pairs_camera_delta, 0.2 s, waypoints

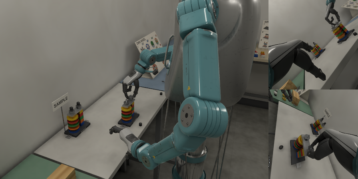R -19 34 1252, 0 90 43, -93 16 -34, 12, tips 14 27 124, 15 64 126, 7 45 69. L -56 223 978, -41 48 78, 49 83 -25, 96, tips 15 12 123, 21 -106 124, 4 -106 125. Base. Camera 710, 0 -90 -44

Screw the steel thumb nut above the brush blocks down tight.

R: position x=+0 y=+1 z=+1 grip=+6 thumb thumb_x=+0 thumb_y=-4 thumb_z=+0 index index_x=+1 index_y=+5 index_z=+0 middle middle_x=+0 middle_y=+0 middle_z=-1 | L: position x=+0 y=+0 z=+0 rotation rx=+0.1 ry=-0.8 rz=-0.4 | base forward=+0 left=+0 turn_left=+0.0
